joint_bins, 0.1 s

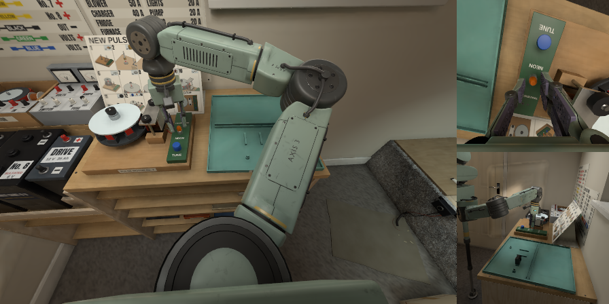R joints 38 109 -76 106 112 -97 56, 657 144 100, 0 0 -100, -26 97 0, 28. Torso joints 564. Base. Head -3 52. Camera 231 -4 467, 62 -4 -78, -6 -100 0

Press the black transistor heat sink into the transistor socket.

135 129 129 130 130 128 125 116 128 128 128 128 128 128
